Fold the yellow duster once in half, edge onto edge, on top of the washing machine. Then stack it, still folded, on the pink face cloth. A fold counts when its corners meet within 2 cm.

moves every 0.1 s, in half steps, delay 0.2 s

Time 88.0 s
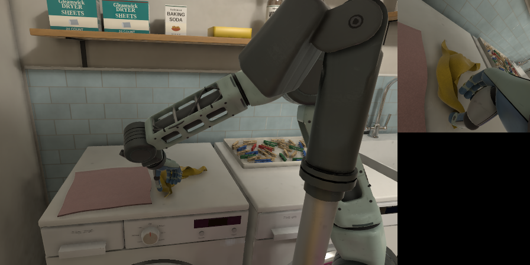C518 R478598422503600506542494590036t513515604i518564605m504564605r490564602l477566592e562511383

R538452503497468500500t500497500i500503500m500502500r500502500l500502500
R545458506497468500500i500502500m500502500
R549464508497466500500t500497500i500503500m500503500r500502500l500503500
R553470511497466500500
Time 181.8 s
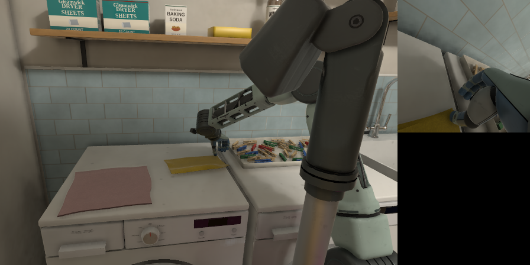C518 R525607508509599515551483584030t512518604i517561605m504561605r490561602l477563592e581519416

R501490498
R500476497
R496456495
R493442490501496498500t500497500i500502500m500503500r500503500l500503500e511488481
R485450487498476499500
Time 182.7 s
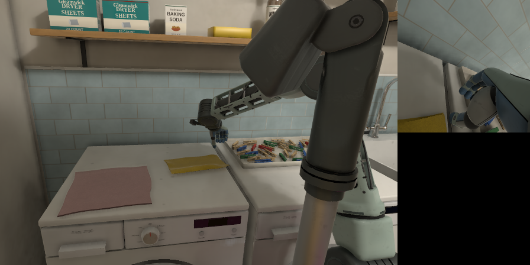C518 R522595505507599515529484594037t512515604i517564605m504564605r490565602l477567592e588513407

R465474470494428498500m500503500r500503500l500503500
R463478466494426498500t500494500i500506500m500506500r500506500l501504501e546494491
R461482465495426496500t500497500i500503500m500503500r500503500l500503500e555504513
R463490466495426496500t500493500i500507500m500507500r500507500l501504500e564516541
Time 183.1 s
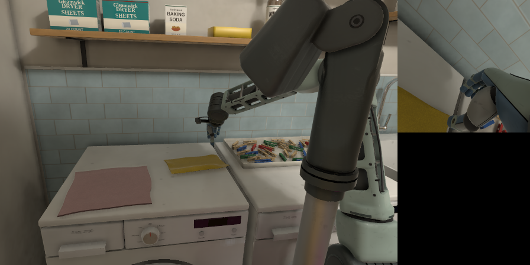C518 R514589499502599513475488596047t512510604i517569605m504569605r490569602l477571592e596510401

R461496465494426498500t501497500i500503500m500503500r500503500l500503499e579534572
R463502463494428498500t501492500i500507500m500507500r500508500l500506498e586556599
R463506463494426498500t500496500i500503500m500503500r500503500e585580621
R469512465494426498500t500492500i500507500m500507500r500508500l500506497e570598629
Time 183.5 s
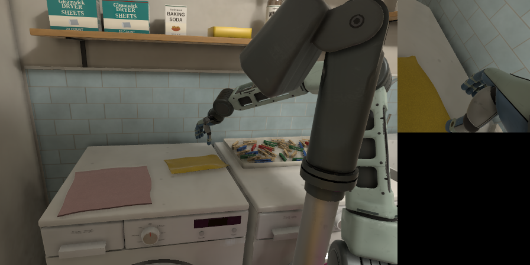C518 R506588492499599510428492569058t512504605i517575605m504575605r489575602l477576591e611517415

R472520467492426497500t500496500i500504500m500504500r500503500l500504499
R476524472492432497500t500493500i500507500m500507500r500507500l499506497
R481526479494436498500t500497500i500504500r500504500l500504499
R486526482495440496500t500495499i500505499m500506500r500506500l500504498
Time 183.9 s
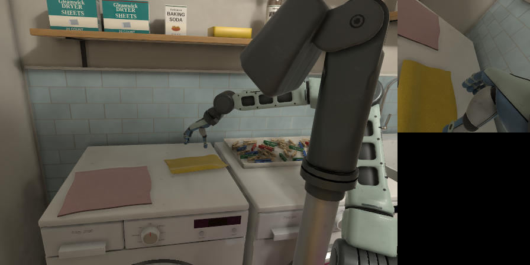C518 R499591485497600505402496521073t513496605i517582605m503582605r489582602l477582589e622539441

R492522487495448496500
R494518491497458498500t500497499i500503499m500504500r500504500l500503499e485570551
R497514493498472499500m500502500e487552535
R498508496498486499500e493526517
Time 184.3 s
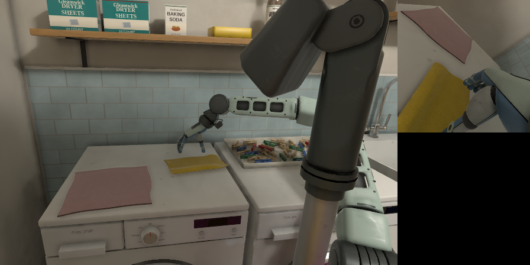C518 R496597482498600500402498479080t512491604i518588604m503588605r489589602l477585587e621557456

hold
hold
R500498497500500500500
hold
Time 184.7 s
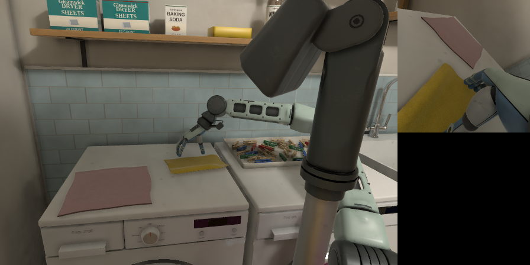C518 R496599481498600499405498470080t512490603i518589604m503590606r489591602l476588586e619560458

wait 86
R500508500
R500520500
R501528498
R500530497
R500526497
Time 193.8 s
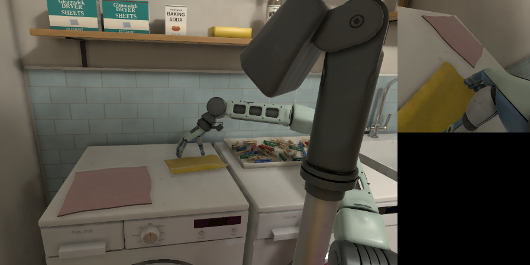C518 R496602481498600499405498470080t512490603i518589604m503590605r489591602l476588586e620562459

R500522497
R500516497
R500510497
R496504495
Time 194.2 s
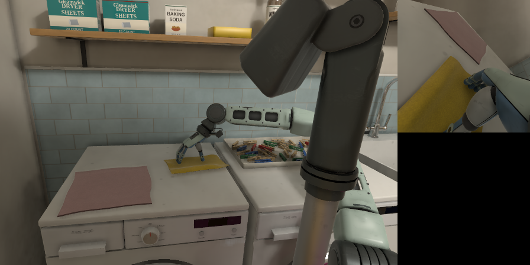C518 R496608481498600499405498470080t512490603i518589604m503590605r489591602l476588586e620564460

R493502490500498500500
R489502485501490498500
R487502481501482498500
R487502473498476499500
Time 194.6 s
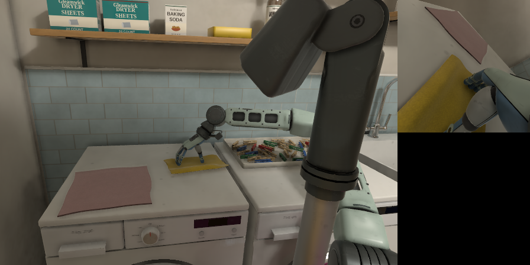C518 R495609480498600499405498469080t512489603i518589604m503589605r489591602l476588586e619564460

R491502469498472499500e480530518
R493502463501470498500t501501500e480528518
R496502458501468498500m501500500
R502502452500466497500
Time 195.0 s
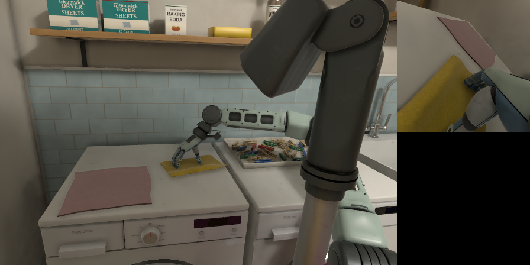C518 R493609474498600499413498452080t512489603i518589604m503590605r489591602l476588586e615569464

R506500450498464499500
R509500450500464500500
R514500451501464498500
R517502453501464498500
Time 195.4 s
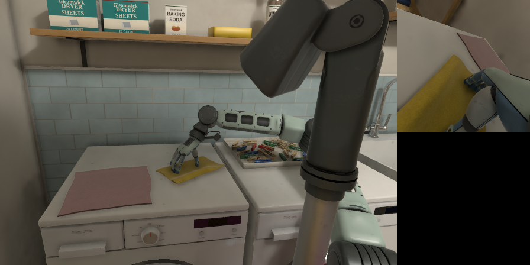C518 R493609465498600498428497431080t513490603i518589604m503590605r489591602l477588586e613573466

R518502454498464499500e490522510
R521500451500464497500m501499501e489522509
R522500452501464498500
R523502455500464500500t501501500m501499501
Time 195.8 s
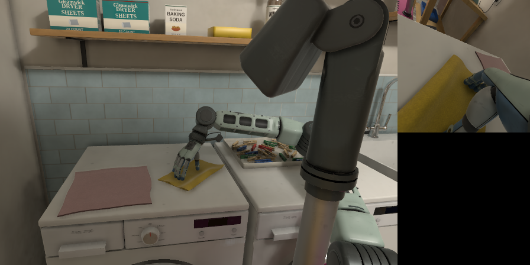C518 R497609455498600498449498414080t513490603i518589604m503590605r489591602l477588586e611577468

R524502456501464498500t500500501
R524502456500466497500
R526502454500464497500
R526502457501464498500m501498500
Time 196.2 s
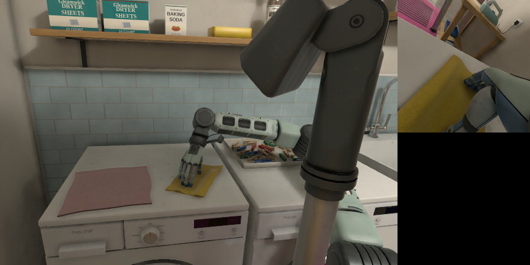C518 R502609445499600498473498404080t513490603i518589604m503590605r489591602l477588586e609580469

R524502456501464498500e485514507
R520504458501466498500
R496500502500502500500t500499500
R496500502m500500501
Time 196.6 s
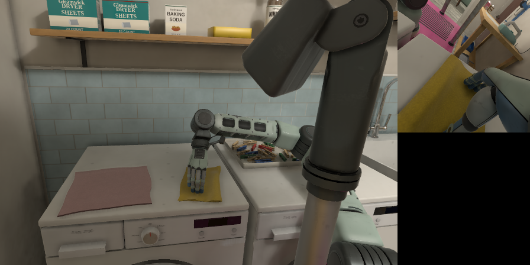C518 R506608439500600499491499400080t513490603i518589604m504589605r489591602l477588586e608580469

hold
Rm499500500
Rm499500500
R498500499e502488497
